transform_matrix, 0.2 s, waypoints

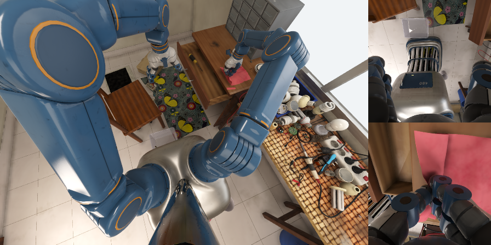R 484 -505 182, -1 13 -99, 0 -99 -13, 0, tips 0 -4 116, 17 8 120, -17 8 120. L 439 -89 387, 0 0 -100, 0 -100 0, 115, tips 0 72 116, 15 -71 117, -15 -71 117. Camera 32 -21 812, 34 -13 -93, -36 -93 0
right matrix: 1.000 0.005 -0.006 0.484 0.005 -0.991 0.132 -0.505 -0.005 -0.132 -0.991 0.182; gripper: 0.000; thumb: 0.000 -0.004 0.116; index: 0.017 0.008 0.120; middle: -0.017 0.008 0.120
left matrix: 1.000 -0.001 0.000 0.439 -0.001 -1.000 0.000 -0.089 0.000 0.000 -1.000 0.387; gripper: 0.115; thumb: 0.000 0.072 0.116; index: 0.015 -0.071 0.117; middle: -0.015 -0.071 0.117

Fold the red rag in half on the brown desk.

right matrix: 1.000 0.005 -0.005 0.482 0.006 -0.979 0.206 -0.530 -0.004 -0.206 -0.979 0.182; thumb: 0.000 0.002 0.111; index: 0.015 0.003 0.117; middle: -0.016 0.003 0.117
